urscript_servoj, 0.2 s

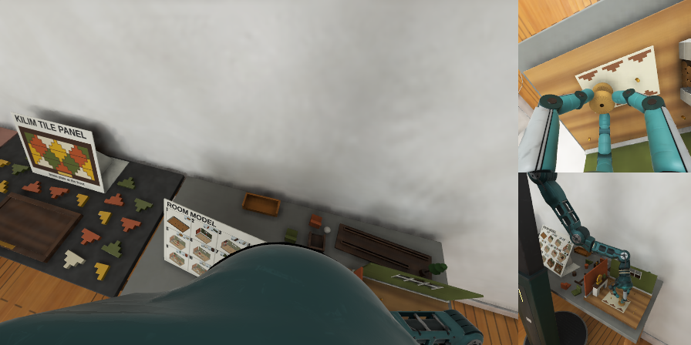R joints 76 27 54 -40 -68 -101, 130 -468 78, 0 -1 -100, 80 59 -1, 35, tips 0 -28 152, 19 11 150, -25 14 152. Torso joints 839. Base. Camera 98 18 922, 54 13 -83, 24 -97 0
servoj([1.3242, 0.4639, 0.9469, -0.6977, -1.1895, -1.7618])
rq_move(194)
set_thumb([0.000, -0.028, 0.152])
set_index([0.019, 0.011, 0.150])
set_middle([-0.025, 0.014, 0.152])
set_torso([0.839])
set_base([0.000, 0.000, 0.0000])

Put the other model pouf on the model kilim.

servoj([1.3234, 0.4619, 0.9503, -0.6980, -1.1901, -1.7614])
rq_move(219)
set_thumb([0.000, -0.021, 0.150])
set_index([0.019, 0.009, 0.150])
set_middle([-0.018, 0.006, 0.149])
set_base([0.000, 0.000, -0.0001])
